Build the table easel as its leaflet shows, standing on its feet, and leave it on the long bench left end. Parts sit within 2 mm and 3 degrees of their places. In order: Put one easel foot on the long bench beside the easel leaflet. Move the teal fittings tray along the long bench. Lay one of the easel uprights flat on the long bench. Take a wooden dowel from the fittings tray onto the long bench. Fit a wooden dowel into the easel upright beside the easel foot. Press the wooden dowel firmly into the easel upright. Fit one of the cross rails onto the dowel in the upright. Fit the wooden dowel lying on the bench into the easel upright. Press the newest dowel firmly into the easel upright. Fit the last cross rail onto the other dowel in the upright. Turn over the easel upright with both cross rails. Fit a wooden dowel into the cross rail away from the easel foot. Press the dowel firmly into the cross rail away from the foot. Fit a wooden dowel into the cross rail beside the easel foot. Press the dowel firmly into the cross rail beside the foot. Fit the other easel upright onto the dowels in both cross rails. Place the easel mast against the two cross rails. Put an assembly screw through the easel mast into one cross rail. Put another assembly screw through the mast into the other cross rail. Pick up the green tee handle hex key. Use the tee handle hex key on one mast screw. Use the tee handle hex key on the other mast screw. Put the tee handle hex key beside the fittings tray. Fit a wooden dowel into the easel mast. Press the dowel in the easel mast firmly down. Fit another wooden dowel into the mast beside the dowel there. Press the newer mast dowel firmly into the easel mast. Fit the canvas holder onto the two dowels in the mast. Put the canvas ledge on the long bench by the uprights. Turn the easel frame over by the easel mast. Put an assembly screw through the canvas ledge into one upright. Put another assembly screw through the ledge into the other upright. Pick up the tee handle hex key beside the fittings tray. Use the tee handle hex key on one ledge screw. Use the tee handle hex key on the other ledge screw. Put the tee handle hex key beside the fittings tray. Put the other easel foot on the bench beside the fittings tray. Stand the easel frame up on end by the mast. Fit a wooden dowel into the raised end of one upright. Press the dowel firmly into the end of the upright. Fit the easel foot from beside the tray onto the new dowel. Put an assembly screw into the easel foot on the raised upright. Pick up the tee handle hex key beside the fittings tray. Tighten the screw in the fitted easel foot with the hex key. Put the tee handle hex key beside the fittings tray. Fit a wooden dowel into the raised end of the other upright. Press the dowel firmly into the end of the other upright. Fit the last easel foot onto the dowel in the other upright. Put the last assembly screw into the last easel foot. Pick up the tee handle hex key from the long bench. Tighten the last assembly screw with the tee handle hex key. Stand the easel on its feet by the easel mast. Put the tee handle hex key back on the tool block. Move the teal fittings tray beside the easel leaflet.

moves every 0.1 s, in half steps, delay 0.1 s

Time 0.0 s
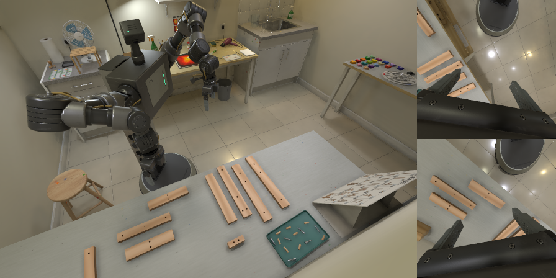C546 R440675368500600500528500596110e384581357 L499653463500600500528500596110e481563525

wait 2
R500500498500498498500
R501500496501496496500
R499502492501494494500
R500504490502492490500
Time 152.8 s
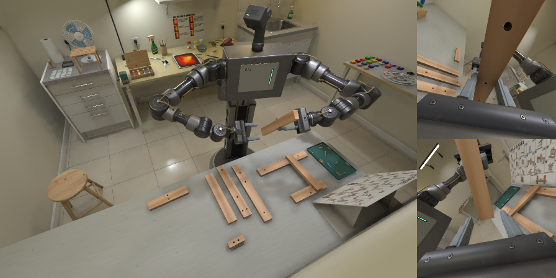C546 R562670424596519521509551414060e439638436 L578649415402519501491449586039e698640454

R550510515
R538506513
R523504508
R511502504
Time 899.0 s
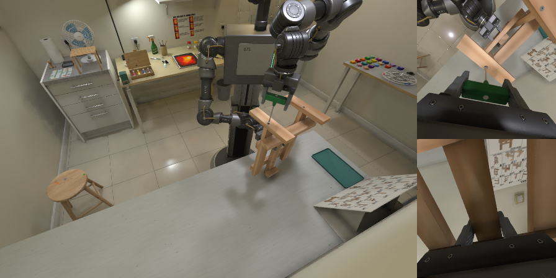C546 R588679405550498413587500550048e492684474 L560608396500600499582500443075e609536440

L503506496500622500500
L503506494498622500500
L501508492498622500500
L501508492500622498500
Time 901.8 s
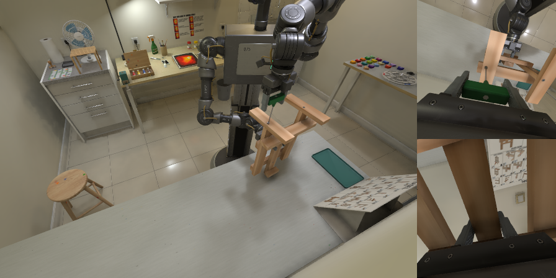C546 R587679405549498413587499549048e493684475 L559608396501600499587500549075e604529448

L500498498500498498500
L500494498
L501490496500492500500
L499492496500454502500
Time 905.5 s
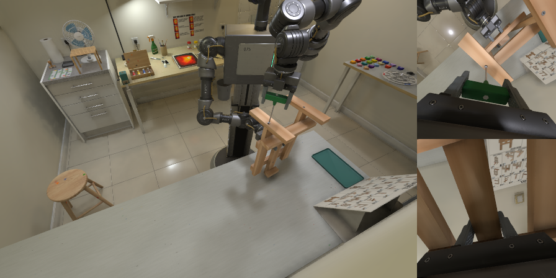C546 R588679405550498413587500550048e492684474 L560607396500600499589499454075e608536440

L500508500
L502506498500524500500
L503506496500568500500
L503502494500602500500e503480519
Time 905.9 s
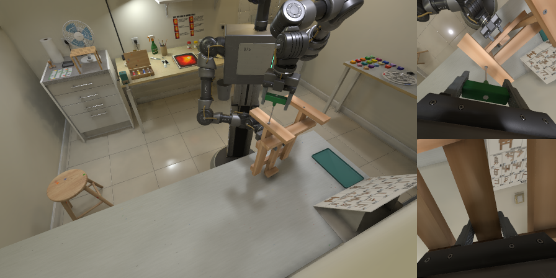C546 R588679405550499413587500550048e492684474 L560608396500600499583500445075e610535440

L503502494498618500500
L503502494498620500500
L501502494498620500500
L499504492498622500500
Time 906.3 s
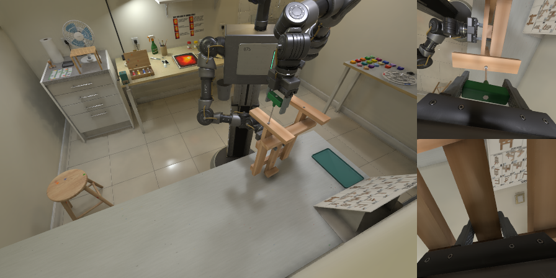C546 R588679405549498413587500549048e492684475 L561608395498600499520500402075e610532443

L499504492498622500500
L499504494500622500500e491500505
L499504494500620500500
L497504493498620500500e488506498
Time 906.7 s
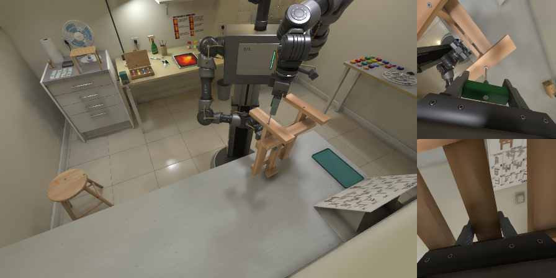C546 R588679405549498413587500549048e493684475 L561608394498600501442500419075e608531445

L495506495498620500500
L495506495498622500500e487508496
L494504497500620500500e489508496
L496504497500620500500e490506498
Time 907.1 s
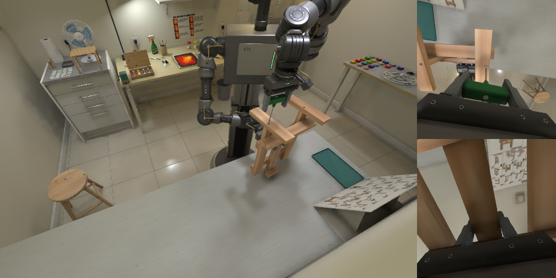C546 R588679405549498413587500549048e493684475 L560609394499600502401499486075e605532445

L496504499500622500500e489502502
L496504501500622500500e491502503
L495506503500622500500e493502503
L498506502500622500500e495500503
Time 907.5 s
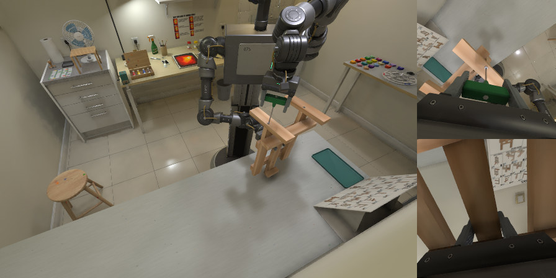C546 R588679405549498413587500549048e493684475 L559609394500600503416499554075e603532445

L500504502500620500500e497498504
L500504502500622500500e500500502
L499504504500622500500e502498502
L501504504500622500500
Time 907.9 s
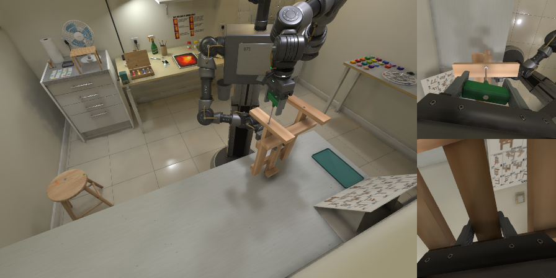C546 R588679405549499413587500549048e493684475 L558609394502600502482499598075e603532446

L503504505500622500500e505494505
L504504503500622500500e508498499
L504504501500622500500
L504504499500596500500e505494505
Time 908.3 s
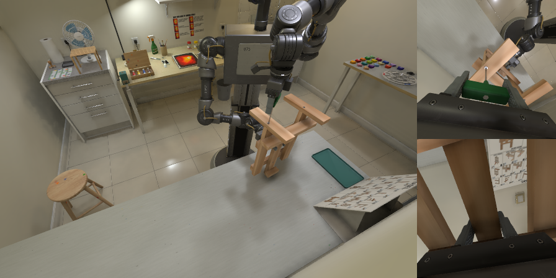C546 R588679405549498413587500549048e493684475 L558609396502600500568499573075e604530447

L504504501500554500500
hold
hold
hold
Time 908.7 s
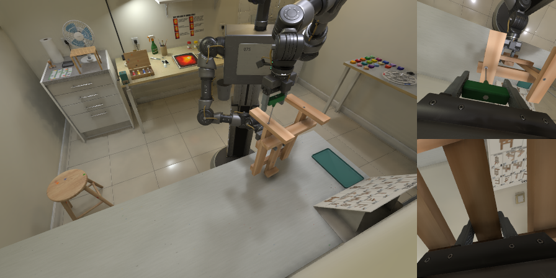C546 R588679405549498413587500549048e493684475 L559609396501600499588499547075e605530448

L500500498500500498500
L500494498500498498500
L500490498
L500486498498492500500
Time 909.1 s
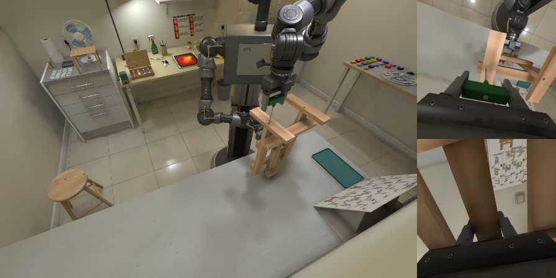C546 R588679405549499413587500549048e492684475 L559608396502600499588499548075e604529448

L498492498498454500500
L497498495500412500500
L497502493500388500500
L497500493500384500500
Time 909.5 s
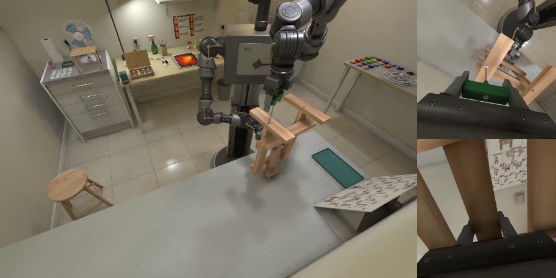C546 R588679405550498413587500550048e492684475 L558607395502600500555499584075e603532446

L499500494500382500500
L499498494500382500500
L501500494500382500500
L501500494500384498500e498514489
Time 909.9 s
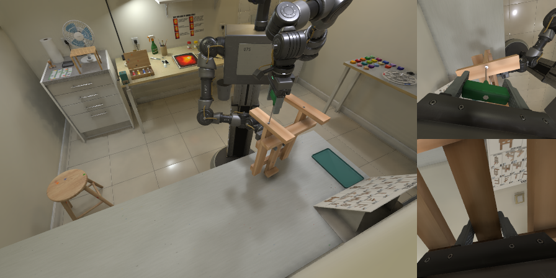C546 R588679405550498413587500550048e492684475 L558607394502600501487499599075e602535442

L503500494500382498500e501504496
L505500497500382500500e504498499
L505500497500384500500e511498498
L507500497500384500500e513500494
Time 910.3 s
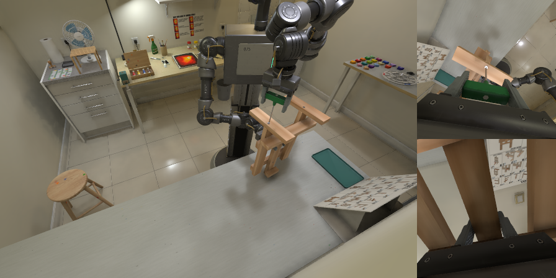C546 R588679405550498413587500550048e492684474 L559607394500600503414499550075e603537441

L507500497500382500500e513500494
L506502499500382500500e515500495
L504500501500382500500e515498497
L504498501500382500500e517496497
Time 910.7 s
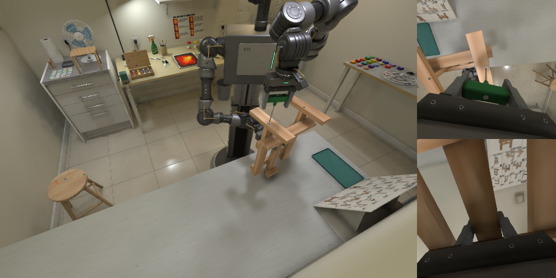C546 R588679405550498413587500550048e492684474 L560607393499600502402499482075e605537440

L506500503500382500500e515494497
L506500503500382498500e514494500
L504500503500382500500e512496500
L501500504500382500500e510496502
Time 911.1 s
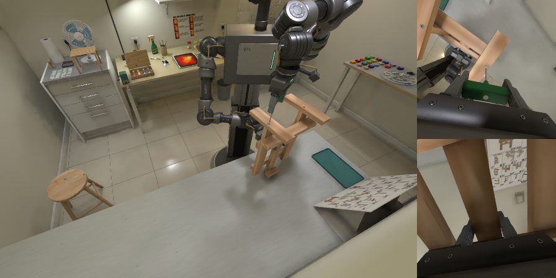C546 R588679405550499413587500550048e492684475 L561607394498600500445499416075e609536439

L501500504500382500500e508498501
L501500504502382500500e504498501
L499500504502382500500e502498502
L497500504500382500500e497496506
